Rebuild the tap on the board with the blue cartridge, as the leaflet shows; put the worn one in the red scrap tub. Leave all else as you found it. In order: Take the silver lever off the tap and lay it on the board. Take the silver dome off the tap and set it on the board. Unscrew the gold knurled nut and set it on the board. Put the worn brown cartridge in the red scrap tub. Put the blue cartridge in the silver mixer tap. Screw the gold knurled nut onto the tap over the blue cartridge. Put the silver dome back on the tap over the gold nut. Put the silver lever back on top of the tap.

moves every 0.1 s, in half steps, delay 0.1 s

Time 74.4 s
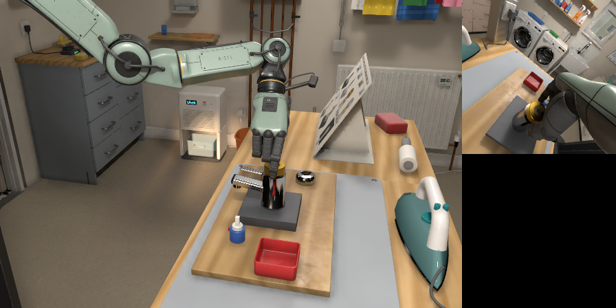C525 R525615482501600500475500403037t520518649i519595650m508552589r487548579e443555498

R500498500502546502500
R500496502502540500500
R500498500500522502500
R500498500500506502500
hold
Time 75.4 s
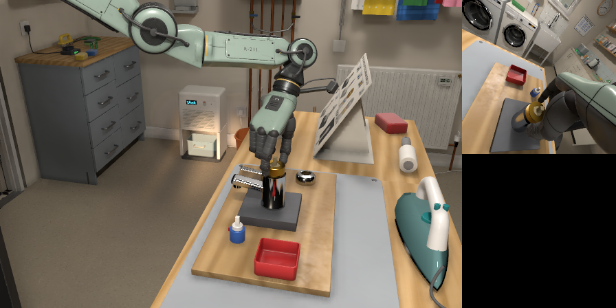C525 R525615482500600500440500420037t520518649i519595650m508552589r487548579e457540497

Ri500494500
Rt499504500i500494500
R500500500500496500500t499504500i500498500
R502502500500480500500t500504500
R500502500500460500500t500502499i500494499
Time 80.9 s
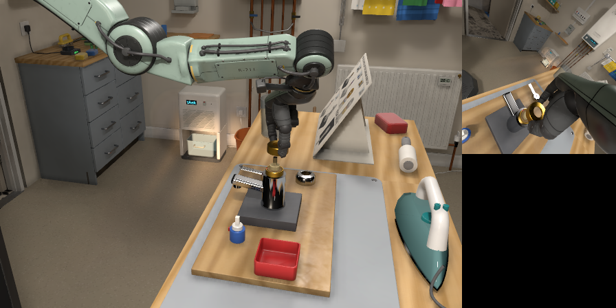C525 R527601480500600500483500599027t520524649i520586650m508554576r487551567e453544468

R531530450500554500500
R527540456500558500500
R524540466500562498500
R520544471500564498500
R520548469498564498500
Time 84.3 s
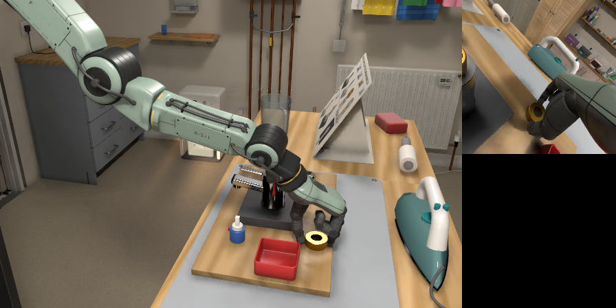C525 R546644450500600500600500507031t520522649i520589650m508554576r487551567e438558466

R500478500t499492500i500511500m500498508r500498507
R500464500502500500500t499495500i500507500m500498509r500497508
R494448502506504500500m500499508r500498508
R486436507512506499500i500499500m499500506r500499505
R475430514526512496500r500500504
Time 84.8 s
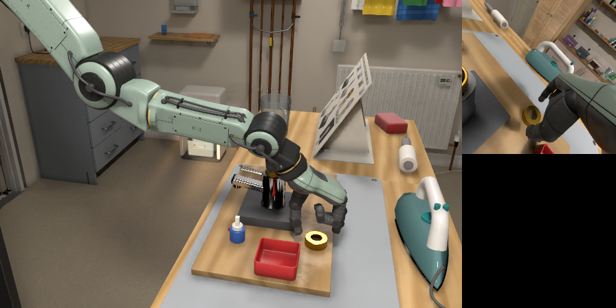C525 R545634450501600503600499505042t519514649i520598650m508552586r487548577e433563467

R463428518540518493500
R455428521546522493500m500500501
R451426521548522495500
R451428523552524495500
R452430525554524492500
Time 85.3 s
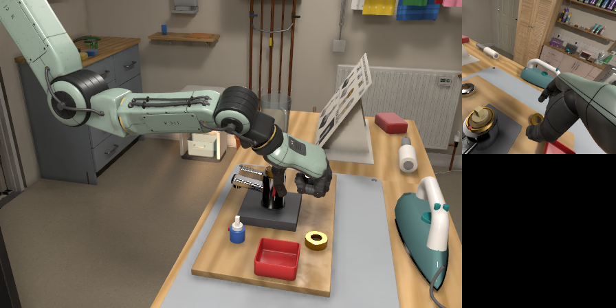C525 R536615456510593534599494487041t519514649i520598650m508552589r487548580e420571467

R450436527550522493500
R448442530546518495500
R454466535538516495500
R467494540530512496500
R485514539518506499500
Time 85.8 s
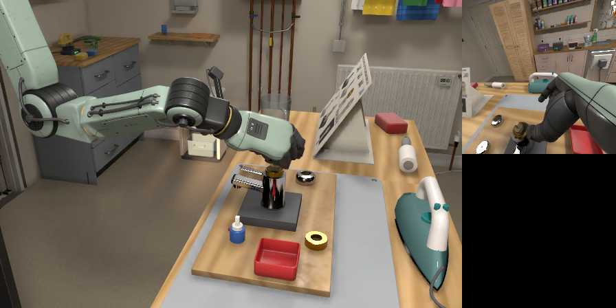C525 R523599466526571566594498465041t519514649i520598650m508552589r487548580e402578471

R500524528508502499500
R505518516
hold
R500502500
hold
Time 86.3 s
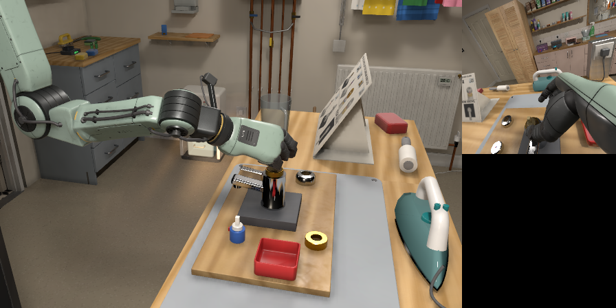C525 R522602473528565571593500463041t519514649i520598650m508552589r487548580e398580474

Rt500501500i500499500
R505510510500496500500t500505500i500495500
R511524519500490500500
R514530525500490500500t500505500i500495500
R514532525500492500500t500504500i500495500
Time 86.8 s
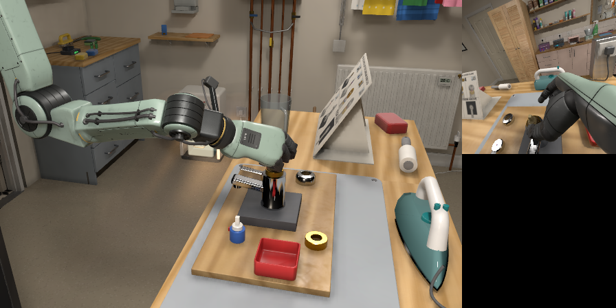C525 R523605475526565572594500466036t519518649i520594650m508552589r487548580e399579474

R510528525t500504500i500495500
R505524520t500504500i500495500
R503514512t500504500i500495500
R500504504t500504500i500495500
Rt500504500i500495500
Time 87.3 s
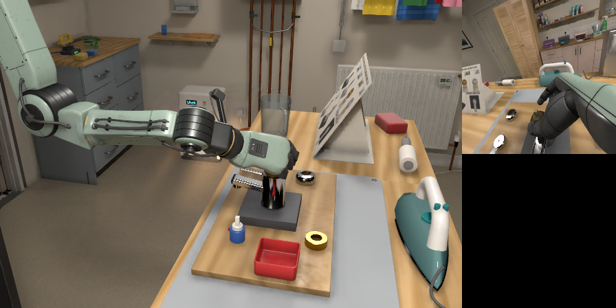C525 R525611480523565573595500470027t519523649i520587650m508552589r487548580e401579475

Rt500504500i500494500
Rt500504500i500494500
Rt500504500i500494500
Rt500505500i501494500
Rt500505500i501494500
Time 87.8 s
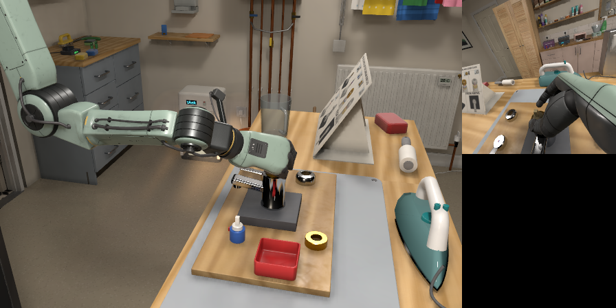C525 R525612480523565573595500470017t519529649i520579650m508552589r487548580e401579475

Rt500505500i501494500
Rt500505500i500494500
Rt500505500i500494500
Rt500505500i501494500
Rt500505500i501494500
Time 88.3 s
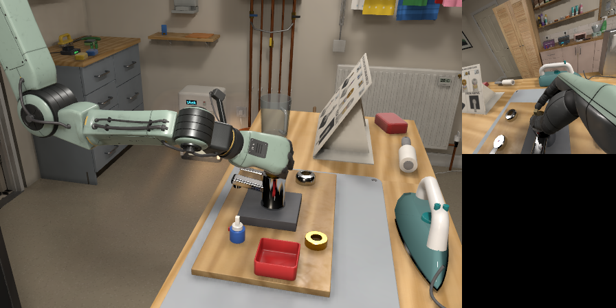C525 R525612480523565573595500470006t520536649i521571651m508552589r487548580e401579475

Rt500505500i501494500
Rt500505500i501495500
Rt500502499i500497499
Rt500507498i501492497m500500499r500500499
Rt501512496i502488495m500500496r500500496
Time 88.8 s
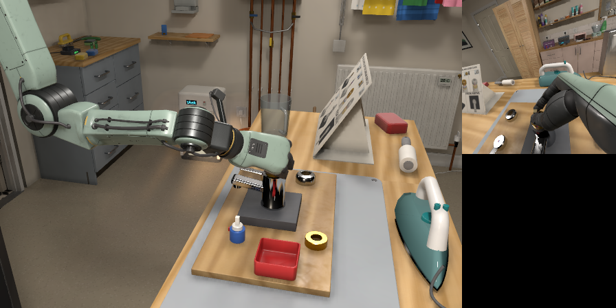C525 R525611480523565573595500469000t520540649i522564651m508552589r487548580e401579475

Rt501517495i502487495
Rt502517494i502489495m500500496r500500496
Rt502516495m500500496r500500497
Rr500500497
Rm500500496r500500497
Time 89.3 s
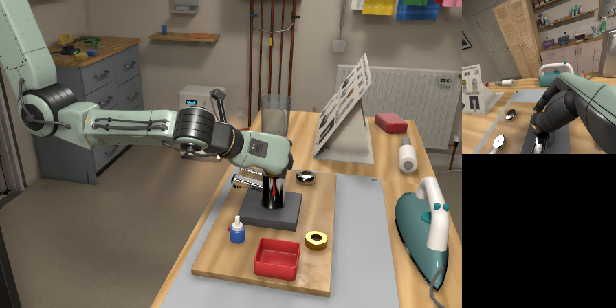C525 R525611480523565573595500469000t519540649i523562650m508552584r487548575e401579475

R498486502m500500496r500501497
R498468502
R500448500m501500497r500501497
R498440496i502490496m501501497r500501497
R496452470500512500500
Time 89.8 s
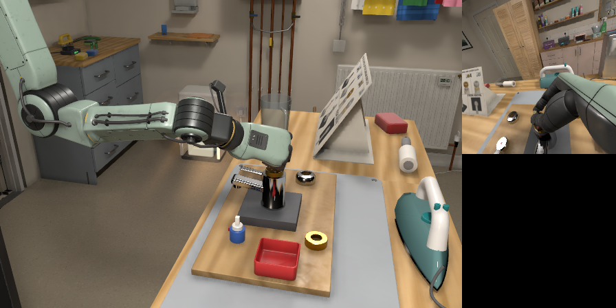C525 R525605480523565573595500469000t519539649i523561650m508552579r487549571e401579475

R494474440500528500500
R491502418500538500500t503517495i501491496m500501499r500502499
R490524408500544500500
R488538407500550500500
R488546409500552500500
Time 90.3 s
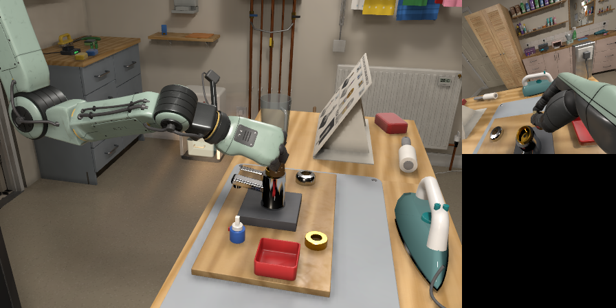C525 R524601463541565564584501445000t519539649i523561650m509554576r487552568e395580475

R490550410498552500500
R492552410498552500500
R492550416498550498500
R493546422498546498500
R494542446498532500500
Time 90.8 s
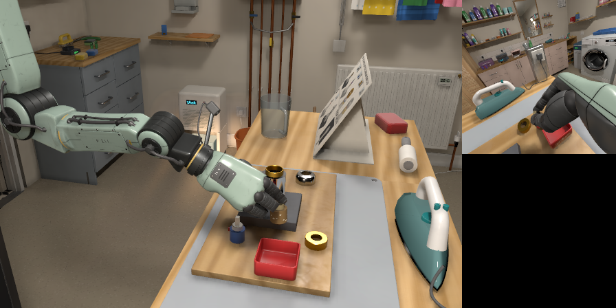C525 R522614437566565538549501413000t519539649i523561650m509554576r487552567e389582478

R496536472498516500500
R499524490498508500500t504517495i501492496
hold
hold
hold
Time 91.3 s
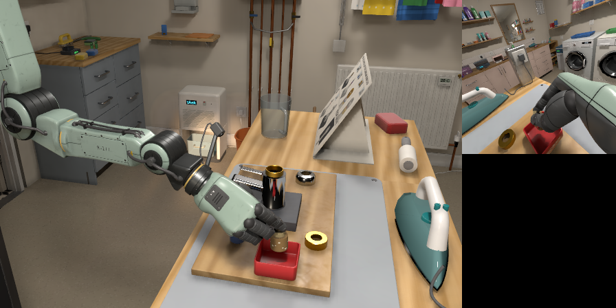C525 R521622429572565526535500406000t519539649i523561650m509554576r487552567e389582478

R500520504
R502538506
R502540506
R502532504
R500528502
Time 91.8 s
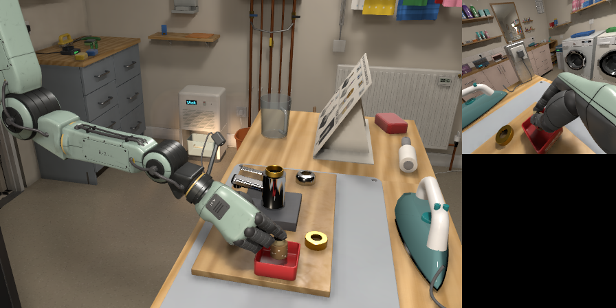C525 R522628430572565526534500406000t519539649i523561650m509554576r487552567e390581477

R500524500
R500516500
hold
R498502500
hold
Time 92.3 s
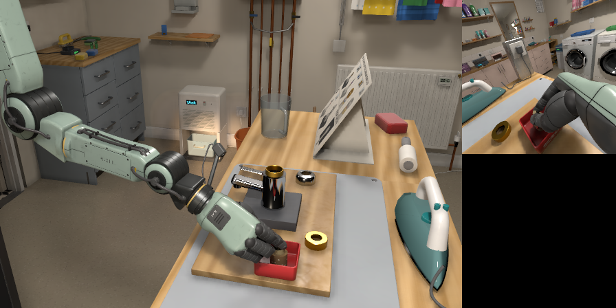C525 R522633430572565526534499406000t520539649i523561650m509554576r487552567e391581477

Rt503513497i501494498
Rt501504499i500498500
R500500500t500499500i500501500
hold
Ri500501501
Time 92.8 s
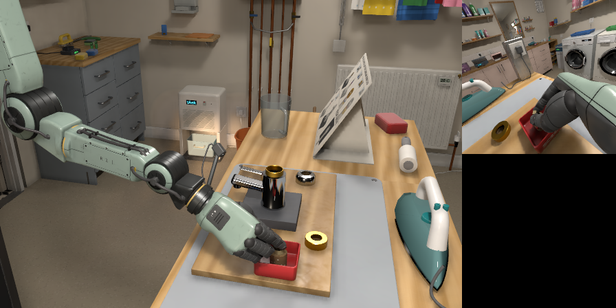C525 R522633430572565526534500406001t520538649i522561650m509554576r487552567e391581477

Rt500500499i499503501
Rt500499499i499505501
R500496500t500495500i499509501m500499504r500498503
R500490500t500492500i498516501m500499507r500499506
R500476500t500491500i498517500r500499506
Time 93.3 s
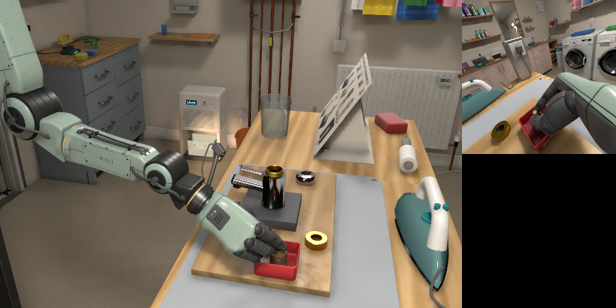C525 R522633430572565526534500406006t520534649i522565651m509553578r487551569e391581477

R498462502500502500500t500490500i498518500m499500507r500499507
R487452515500510502500t500490500i499511498m499500503r500499506
R472446530500518502500t500489500i499510499m499500503r500498505
R460456537500524502500t500491500i500507499m500500503r500499503
R457470541500528500500t500495500
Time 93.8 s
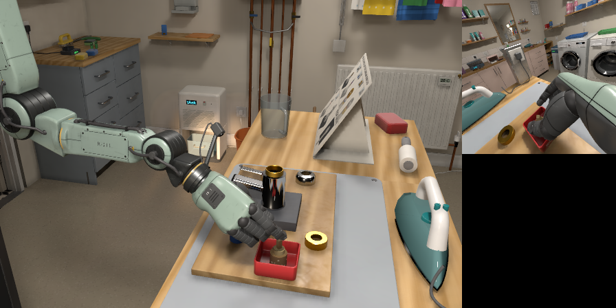C525 R519623433573566521527500404030t519521649i520586650m508553585r487549578e386582480

R457476541500528500500t500499500m500500503
R453482547500532502500t500501500m500500502
R443486554500536502500t500502500
R438492560500540502500t500503500
R436500562500542502500t500503500
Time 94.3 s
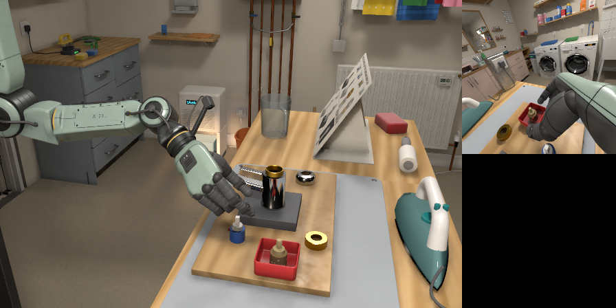C525 R503616446574567495493500400036t519517649i520591650m508553589r487549579e373583485

R440508560500542502500t500503500
R455526549500536502500
R476542534502526502500
R499544512502514502500
R516534499
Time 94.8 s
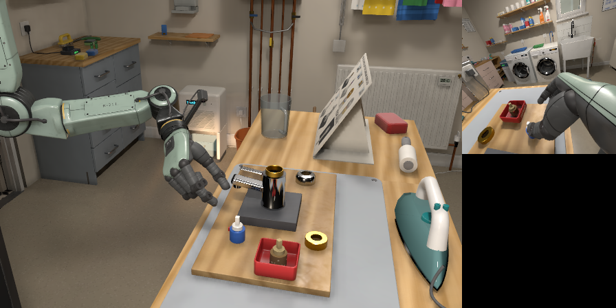C525 R491620457569567472463500407033t519520649i520591650m508553589r487549579e376583485

R512518495
hold
hold
hold
hold
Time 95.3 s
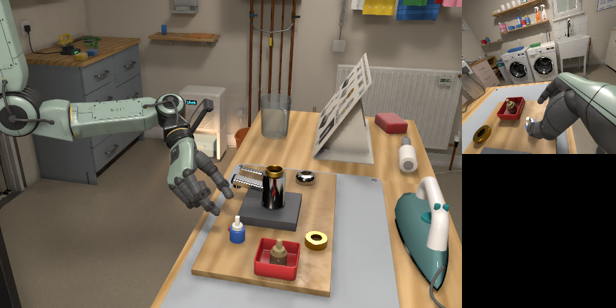C525 R493625457568567471461500408033t519520649i520591650m508553589r487549579e379583486

R514514495500498500500t500503500i500496500
R525528490500496500500t500505500i500494500
R527534490500496500500
R525532490500496500500t500505500i500494500
R522528493t500504500i500493500
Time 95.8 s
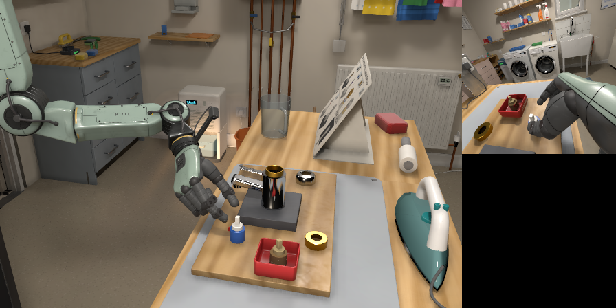C525 R498631455569567473464500407026t520524649i520586650m508553589r487549579e384582486

R514522495t500504500i500493500
R508512497t500504500i501493500
Rt500505500i501493500
Rt500505500i501493500
Rt500505500i501493500
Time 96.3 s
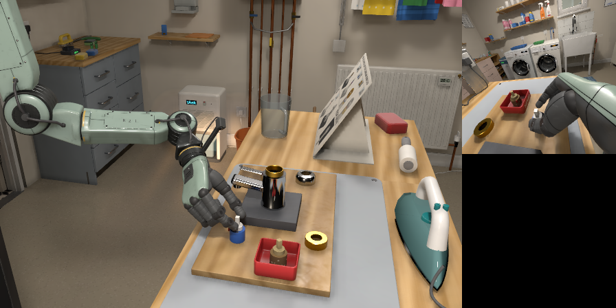C525 R501635454569567474464500407016t520530649i521577651m508553589r487549579e386582486

Rt500505500i501493500
Rt500505500i501494500
Rt499506500i500493500
Rt499506500i500494500
Rt499506500i500495499
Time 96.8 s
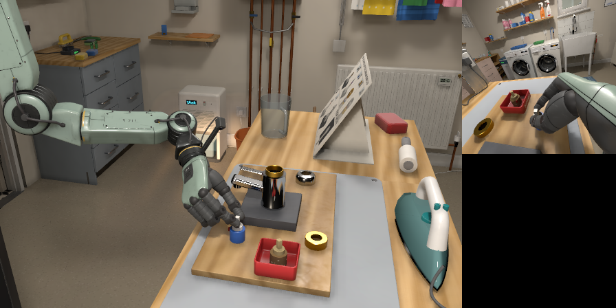C525 R501635454569567474464500407004t520537649i522567651m508553589r487549579e386582486

Rt500503499
Rt501506498i501493498
Rt501511497i502487496m500500496r500500497
Rt502515495i503483494r500500496
hold
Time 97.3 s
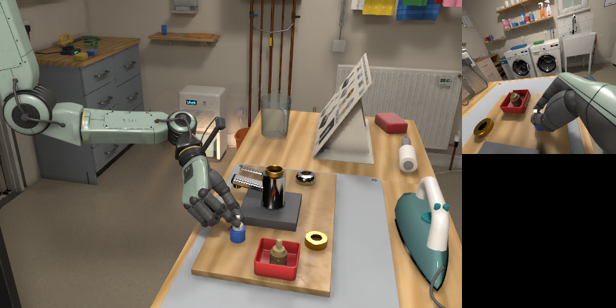C525 R501635454569567474464500407000t519541649i522564651m508553589r487549579e386582486

Rt502516495i503484494m500500496r500500497
Rr500500497
Rt502515496m500500496r500500497
Rm500500496r500501497
R500498500r500501497
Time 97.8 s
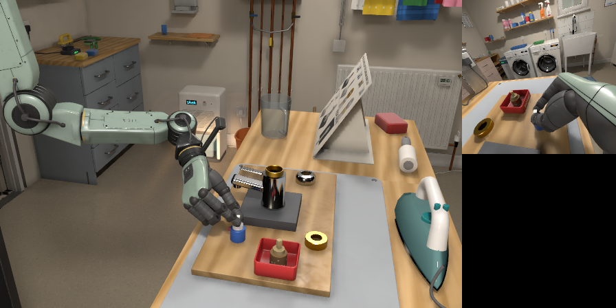C525 R501635454569567474464500407000t519541649i523563651m508553582r487549573e386582486

R500482500m500500497r500501497
R502464502m500500497r500501497
R509450509
R517438521t503516495m500501498r500501498
R526426532
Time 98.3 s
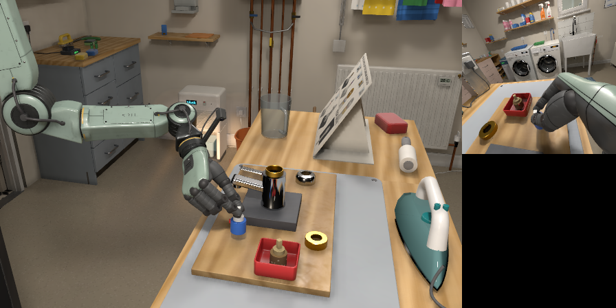C525 R502628455569567474464500407000t519541649i523563650m508553577r487550569e386582486

R535418542500502500500
R539418547
R544424553
R548436561500502500500
R552450565
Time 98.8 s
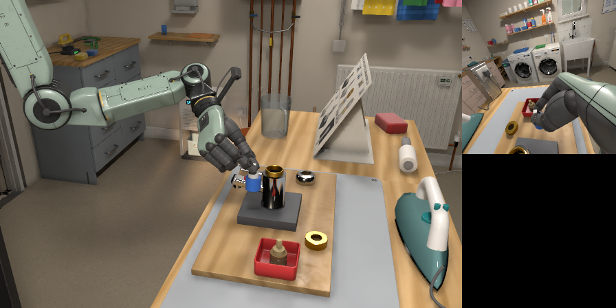C525 R511606467569567473464500407000t519541649i523563651m508554576r487551568e397580491

R552468563
R546486555500500500500
R526506534
R509520515
R500516502
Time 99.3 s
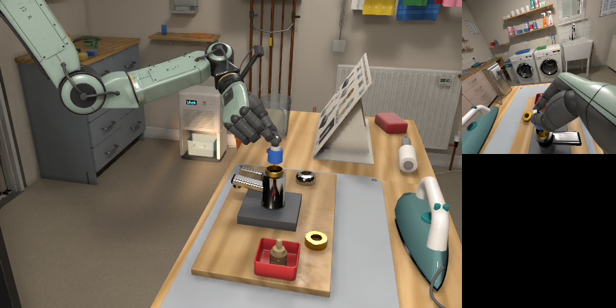C525 R523599482568567472462500407000t519541649i523563651m508554576r487551568e413574499

Rt504516495r500501500
hold
hold
hold
R500504500500508500500
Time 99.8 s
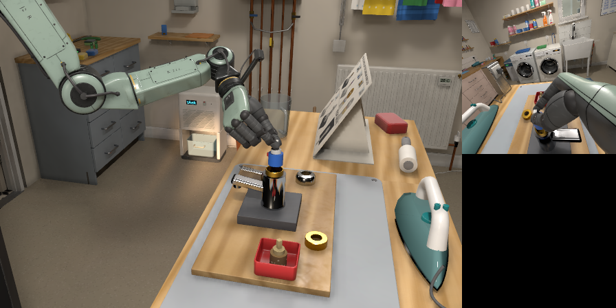C525 R523601482569567472463500407000t519541649i523563651m508554576r487552568e412574499

R498506498500514500500
R498506500500510500500
R500508500
R500510500
R500510500
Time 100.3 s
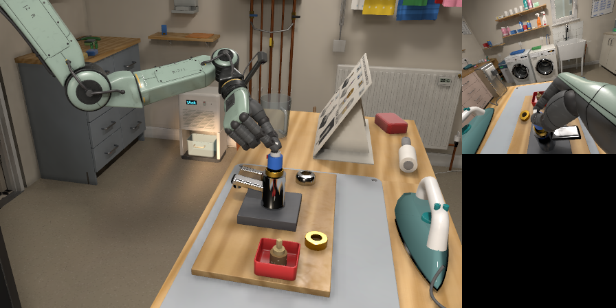C525 R523603482567567468456500410000t519541649i523563651m508554576r487552568e415573500

R498508500
R500508500
R500510500
R500512500t504516495i502486495
R500510500
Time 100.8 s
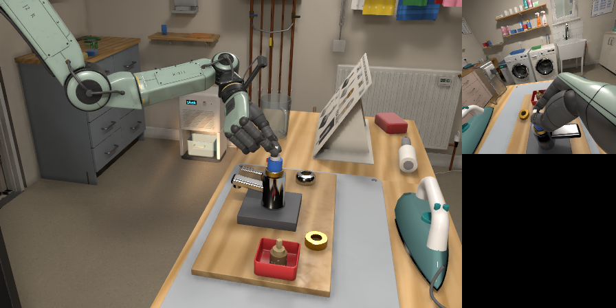C525 R523606482567567468456500410000t520541649i523563651m508554576r487552568e415573500

R500508500
R500508500
R500508500
hold
R498502500
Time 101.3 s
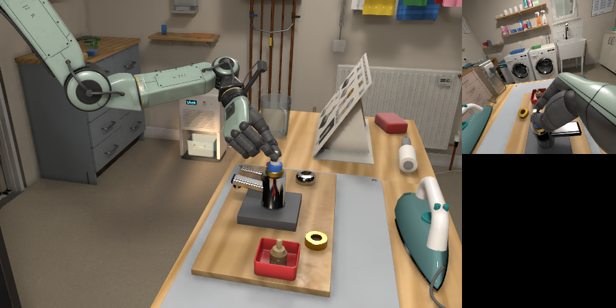C525 R523609482567567468456500410000t520541649i523563651m508554576r487552568e415573500

hold
hold
hold
hold
R500500498500498500500
R500500498500492500500
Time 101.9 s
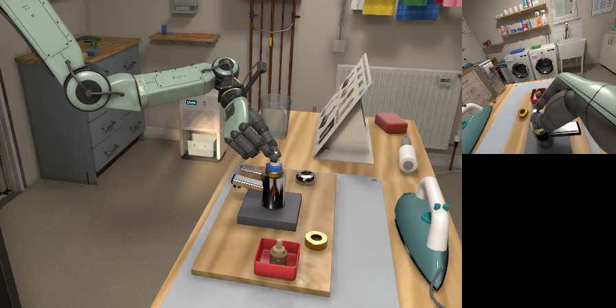C525 R523609482567567468456500410000t520541649i523563651m508554576r487552568e415573500

R500502498500490500500
R500506498
R500508500
R500508500
R500508500500498500500
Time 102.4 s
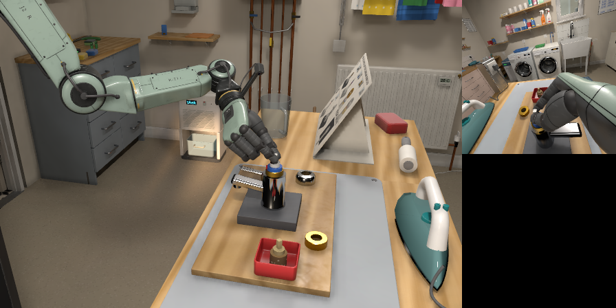C525 R523610482568567471461500408000t521541649i523563651m508554576r487552568e413574499

R500510498500494500500
R500506498500494500500
hold
R500502500
hold
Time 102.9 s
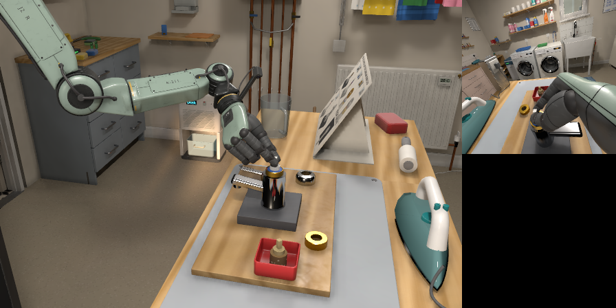C525 R523612482569567473464500407000t521541649i523563651m508554576r487552568e411575498

hold
R500500500t501508498i500492497
Rt499500500i500499500
Rt500499500i500501500
hold
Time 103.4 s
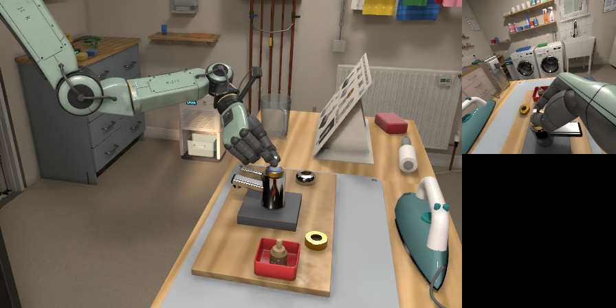C525 R523612482569567473464500407000t520540649i523564651m508554576r487552568e411575498

R500500500t500499500i500501500
hold
R500496500t501495500i500505500m500500501r500500501
R500490500t500492499i498513499m500499506r500498505
R500476500t500490500i498514499m500498509r500497508
R502462498498498502500t499490500i498513499m500497506r500497508
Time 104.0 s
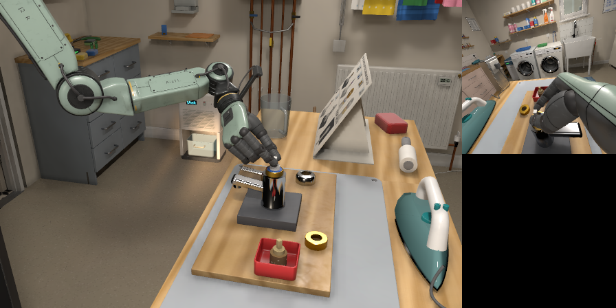C525 R523610482569567473464500407010t521534649i522573651m508553579r487550570e411575498

R509458485494486506500t499489500i498511500m500498505r500499506
R518462473491470513500t499489500i498511500m500499504r500500504
R525478460487456517500t500488500i499511500m500500503r500500503
R531492452485448521500t500488500i499511500m500501502
R533498452483448521500t500488500i500511500m500502502
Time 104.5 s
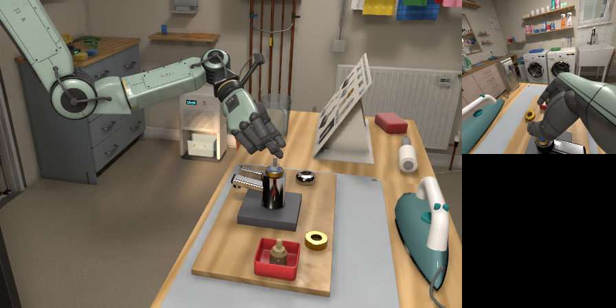C525 R528602476566574486490490401034t519517649i520591650m508551587r487549579e407577492

R531498458483448519500t500489500i500511500
R529502460483448519500t500493500
R528510462485452519500t500498500
R526516464485454517500t500501500
R524518468485454517500t500503500
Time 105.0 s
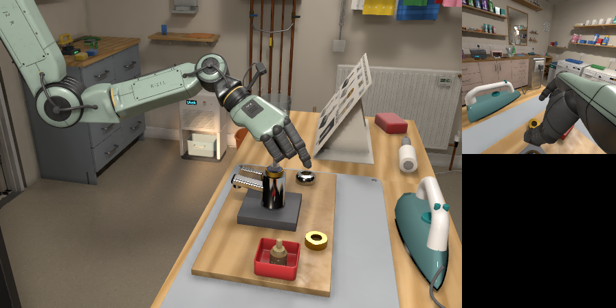C525 R535603466554584502535479409053t519505649i520603650m508553589r487548580e405578486

R520520473487454519500
R518522477487454519500
R519526479487454517500
R519530481487454517500
R519532481487454519500
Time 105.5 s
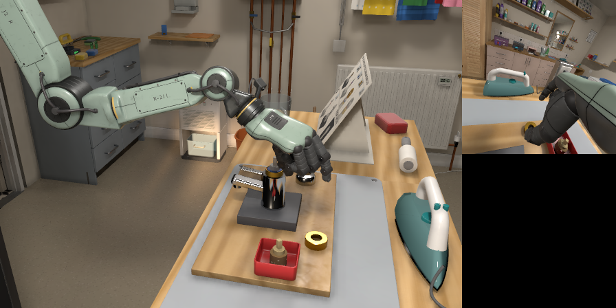C525 R540609459535593509574479437051t519508649i520604650m508553589r487548580e410576480

R517534481487454519500
R519536481485452519500
R521540481485450521500
R519542481485452521500
R517546483487456519500
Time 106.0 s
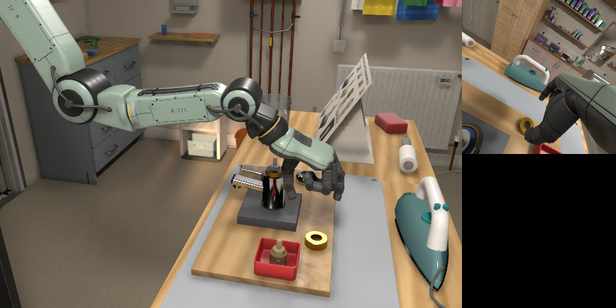C525 R544621453510599505598491484051t519508649i520604650m508553589r487548580e427567470

R515548487489462517500
R507544491495478508500
R500538498498494502500
R496524500
hold
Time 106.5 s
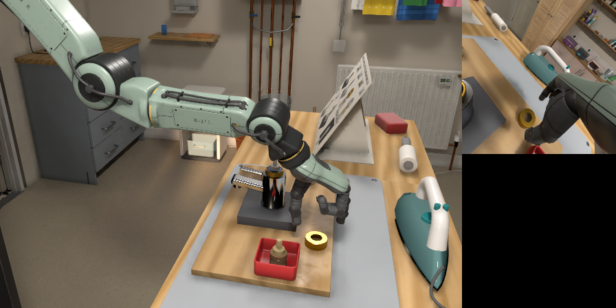C525 R546632450499600500600501507051t519508649i520604650m508553589r487548580e435561467

hold
hold
R500516502t500501500i500499500
R498532502t500505500i500496500
R498538500
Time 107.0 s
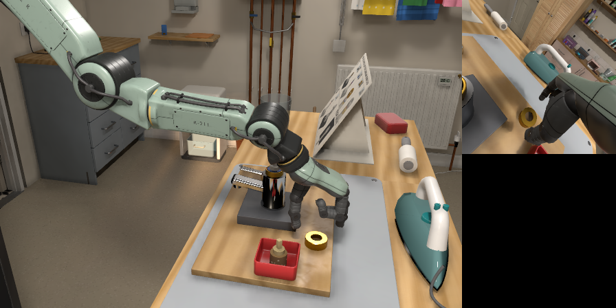C525 R546634450499600500600501506051t519508649i520603650m508553589r487548580e436560467

R500538498t500505500i500495500
R498534500t500504500i500495500
R498526500t500504500i500495500
R500512500t500504500i500495500
Rt500504500i500495500
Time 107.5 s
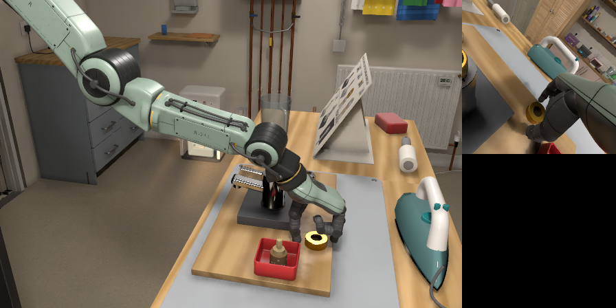C525 R546644450499600500600501506040t519515649i520595650m508553589r487548580e439558466

Rt500504500i500495500
Rt500504500i500499500
Rt500504500
Rt500504500
Rt500504500
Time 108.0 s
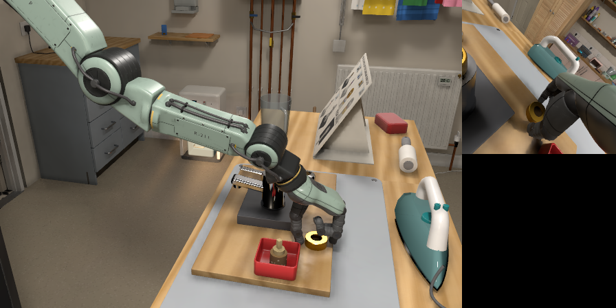C525 R546644450499600500600501506034t519520649i519594650m508553589r487548580e439558466

Rt500504500i500499500
Rt500504500i500499500
Rt500504500
Rt500504500
Rt500505500
Rt501505499i501494499r500500499
Rt501511498i502487499m500500496r500500497
Rt501515496i502482497r500500496
